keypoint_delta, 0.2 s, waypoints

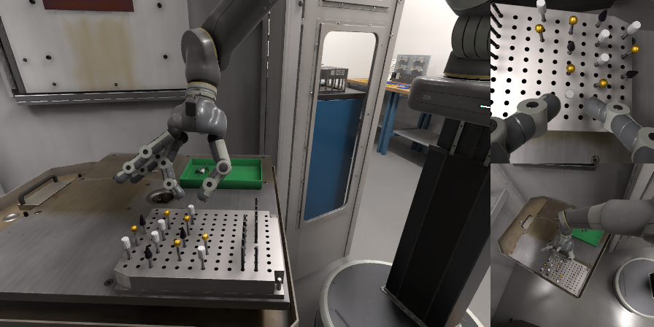R -104 250 433, -9 88 -48, -100 -8 3, 23, tips 0 -24 175, 30 125 157, 0 22 178, -30 125 157. Base. Camera 359, 0 41 91, 100 0 0

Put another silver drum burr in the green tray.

R499504500497496494506497493t500500500i500500500m500500500r500499500 B500500500
